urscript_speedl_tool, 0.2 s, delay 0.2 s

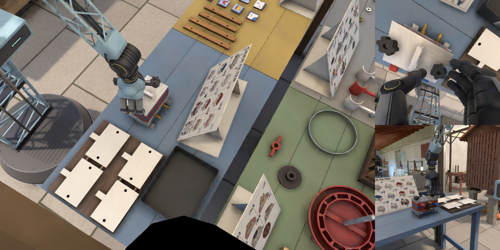R -177 1067 587, 0 100 1, -10 1 -99, 52, tips 0 -38 176, 30 36 178, 0 37 178, -30 37 178. Base. Camera 1222, 3 91 41, 100 -3 0

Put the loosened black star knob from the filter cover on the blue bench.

speedl(in_tool([0.001, -0.001, 0.019, -0.01, 0.02, 1.95]), a=5)
rq_move(168)
set_thumb([0.000, 0.000, 0.000])
set_index([0.000, 0.000, 0.000])
set_middle([0.000, 0.000, 0.000])
set_ring([0.000, 0.000, 0.000])
set_base([0.000, 0.000, 0.00])
